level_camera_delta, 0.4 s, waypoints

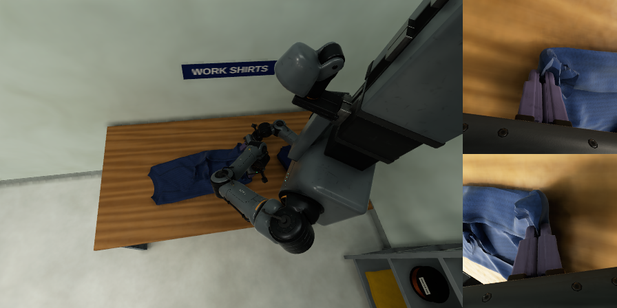R 165 1198 634, -51 85 -13, 82 53 21, 5. L 208 1198 458, -11 99 -2, -96 -12 -25, 5. Base. Camera 1271, 7 89 44, 100 -8 0

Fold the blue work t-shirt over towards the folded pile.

R510514503496500514495 L507515502498500503502 B500500500
